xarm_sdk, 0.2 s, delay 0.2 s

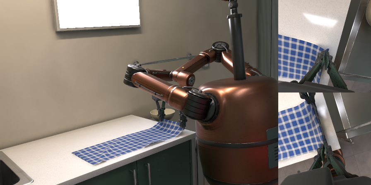R 421 -32 969, 17 -2 -98, -7 -100 1, 4. L 608 -42 968, 0 1 -100, -7 -100 -1, 4. Camera -757 1188 1494, 77 -60 -19, -62 -78 -7
right.set_servo_cartesian([420.5, -32.2, 969.2, 179.6, -10.1, -4.0])
right.set_gripper_position(25)
left.set_servo_cartesian([608.1, -42.4, 968.4, -179.5, -0.2, -4.0])
left.set_gripper_position(26)

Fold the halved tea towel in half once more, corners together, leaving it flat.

right.set_servo_cartesian([421.0, -33.9, 981.8, 179.6, -10.1, -3.5])
right.set_gripper_position(37)
left.set_servo_cartesian([607.7, -44.5, 979.6, -179.5, -0.2, -3.9])
left.set_gripper_position(0)
